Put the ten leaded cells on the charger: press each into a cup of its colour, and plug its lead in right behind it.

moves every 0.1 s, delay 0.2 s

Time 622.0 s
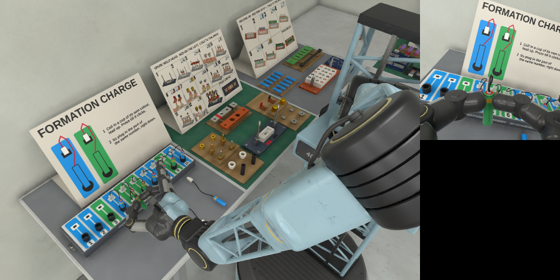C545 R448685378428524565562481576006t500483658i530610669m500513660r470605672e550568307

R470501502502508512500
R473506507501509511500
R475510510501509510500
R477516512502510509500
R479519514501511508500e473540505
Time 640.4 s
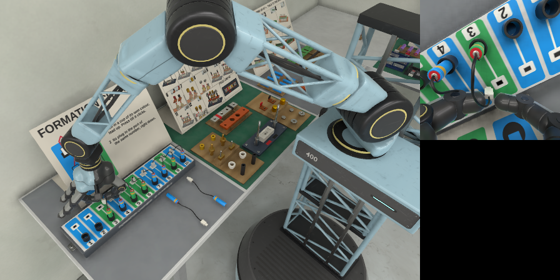C545 R416714399495600501405496468010t500482658i530621661m500516660r470616665e497561384

Rt500505500m500495500
Rr500504496
Rt500505500m500495500
Rt500500499m500499499
Rt500502498i500503497m500495497r500502498
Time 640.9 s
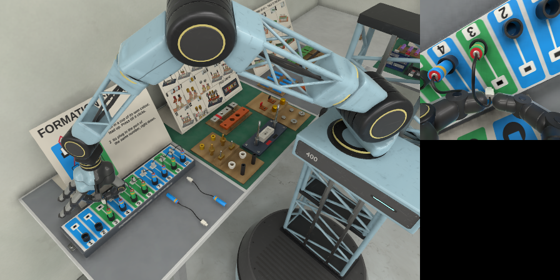C545 R416714399495600501405496468005t500485658i530620661m500513661r470621660e497560384

Rt500503498i500499501m500493497r500498501
Ri500496503m500494497r500496504
Ri500495504r500495504
Ri500495504r500497502
Ri500494504r500496502
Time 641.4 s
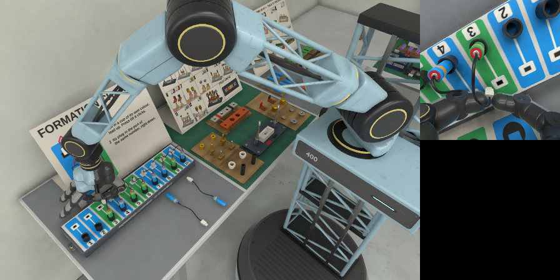C545 R416714399495600501405496468004t500485658i530617664m500512660r470615665e497561384

Ri500497502r500496502
R500499500i500498501r500495503
R500498500500499500500i500496502r500492505
R499498499500497500500
R499498499500494500500i500495503r500494503
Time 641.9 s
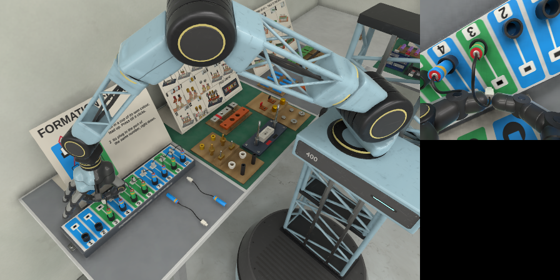C545 R416714399495600501405496468004t500485658i530611668m500512660r470609669e497560384

R498498498500491500500i500494503
R498498497500488500500r500497501
R497499496500485500500
R497499496500484500500i500497501e499500505
R497499496500483500500e499500505
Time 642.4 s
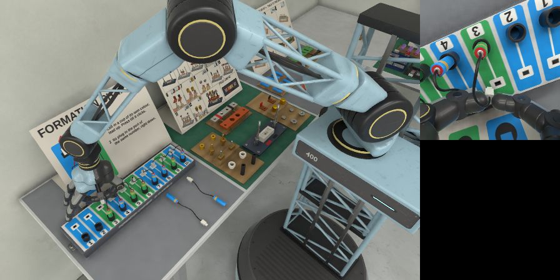C545 R415713398495600501412496454004t500484658i530602673m500512660r470601673e497560387

R497499495500483500500
R497500496500485500500
R498500497500487500500
R499500498500490500500
R499501498500493500500
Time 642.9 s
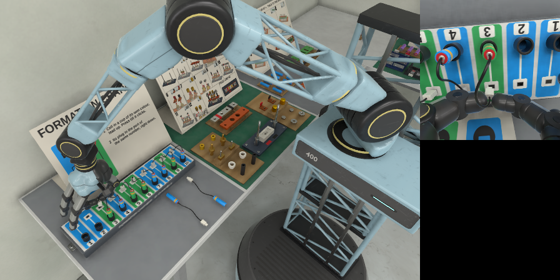C545 R413713396495600499429496430004t500484658i530600673m500512660r470600674e496560390

R499502499500496500500
hold
hold
R500500500
hold
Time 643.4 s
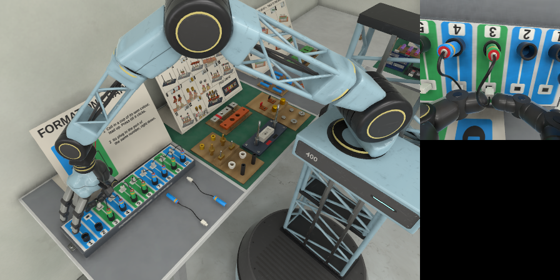C545 R413714395495600499436496423004t500484658i530600673m500512660r470600674e495560391

hold
R501500500
R501501501
hold
R500502501
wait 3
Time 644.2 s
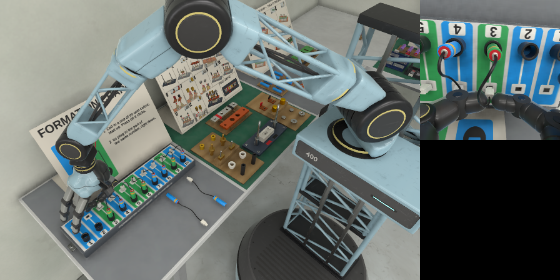C545 R413714396495600499436496423004t500485658i530600673m500512660r470600674e495561391

R500501500t500505497i500501500m500491496r500501500
R500502499t500508495i500500501m500488493r500499501
Ri500497502r500497502
R500503500i500496502r500495502
R500503500i500496502
Ri500497501m500487493r500497501
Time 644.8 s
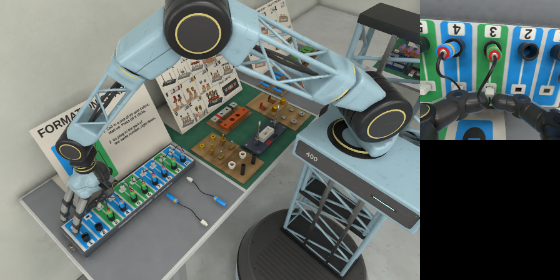C545 R413715395495600499436496423004t500485658i530598675m500512660r470598675e495561391

hold
hold
R501504499
R501505499
R501506500499500500500
R501506500
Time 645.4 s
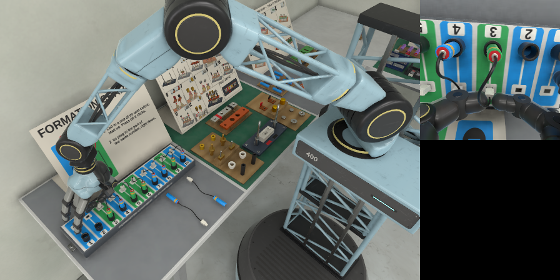C545 R413715395495600499436496423004t500485658i530595676m500512660r470595676e495561391

R501506499
R501507499499499500500
R501507500
R501507500499500500500
R501507500
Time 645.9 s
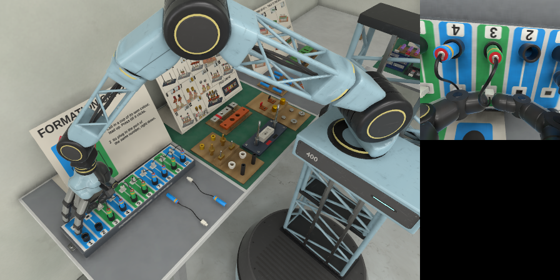C545 R413716395495600498437496423004t500485658i530595676m500512660r470595676e494562392

R501508500499500500500
hold
hold
R501506500
R501505500
R501503500
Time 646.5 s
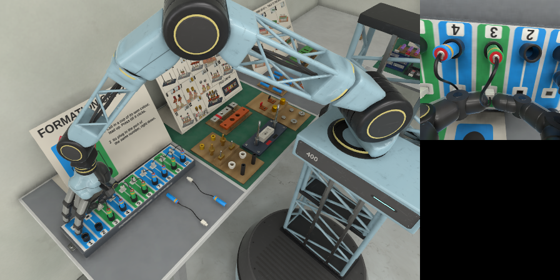C545 R413716395496600498436496423004t500485658i530595676m500513660r470595676e494562392

R501501500
R501500500
R500499499
R500499499
R500499500499500501500
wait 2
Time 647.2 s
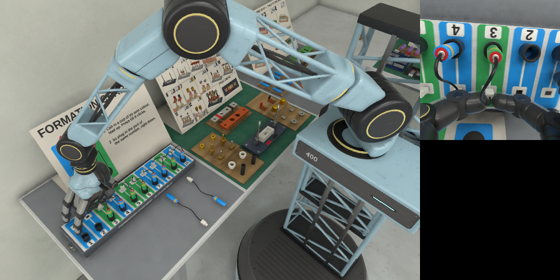C545 R413716395496600497436495423004t500485658i530595676m500512661r470595676e494562393

Rt500506496i500503499m500489493r500502499
Rt500500498i500513493m500497496r500513493
Rt500493500i500522487m500506499r500525485
Rt500491500i500521486m500510499r500521487
Rt500490501i500516489m500510501r500515489
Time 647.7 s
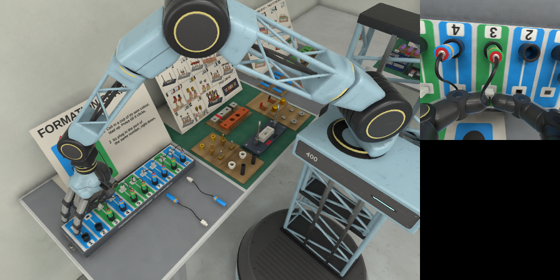C545 R413716395495600497436495423005t500484657i530606670m500513659r470607670e495562393

Rt500491501i500510492r500509493
Rt500492501i500506495m500502500
Ri500503497
hold
Rt500495502
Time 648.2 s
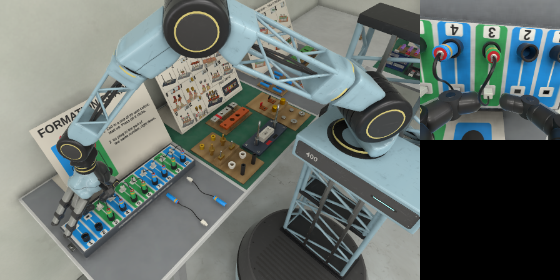C545 R413715395495600497436495423022t500476656i530624657m500522660r470625657e495561393

hold
Rt500496503
hold
hold
hold
